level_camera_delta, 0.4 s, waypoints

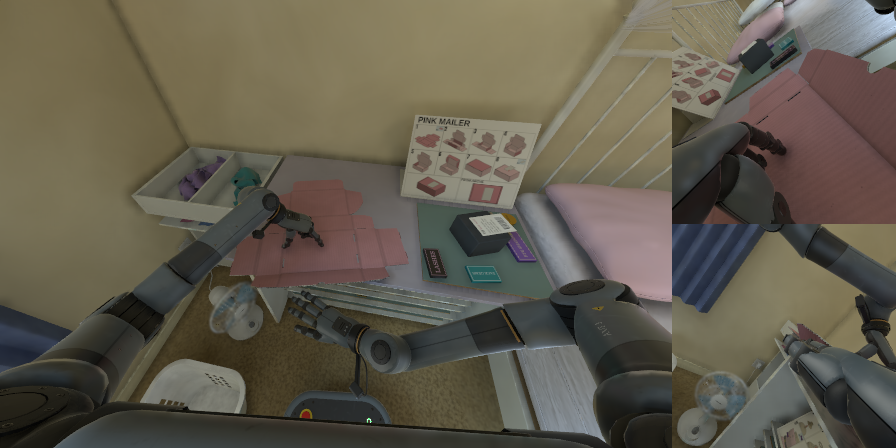R -47 656 200, -35 91 24, -75 -42 51, 28, tips 58 103 74, 33 143 96, 6 153 101, -22 144 97. L -106 591 448, 2 100 0, -99 2 -15, 73, tips 17 16 119, 29 -104 124, 6 -44 75, -13 -40 66. Base. Head 3 48. Camera 1364, 0 74 67, 100 0 0

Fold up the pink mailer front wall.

R500501502500500500499t501500500i500500501m500500501r500500499 L498513499499500503485t499501500i499514503m500500500r500500500 B500500500 E501500
